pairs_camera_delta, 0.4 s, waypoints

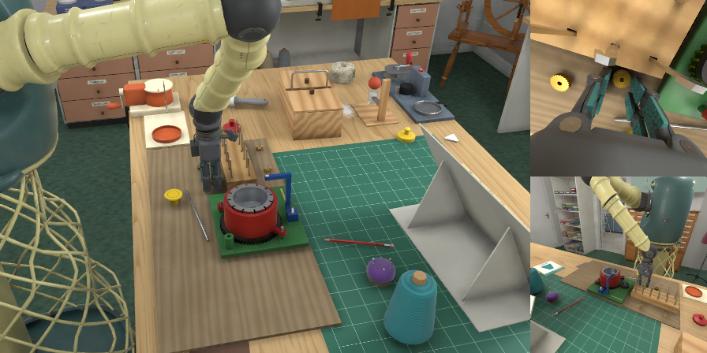R -152 10 1508, -1 81 58, 21 57 -79, 35. Base. Camera 919, 0 -81 -58

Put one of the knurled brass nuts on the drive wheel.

position x=+0 y=+0 z=+0 grip=-8 | base forward=+1 left=+0 turn_left=+0.0
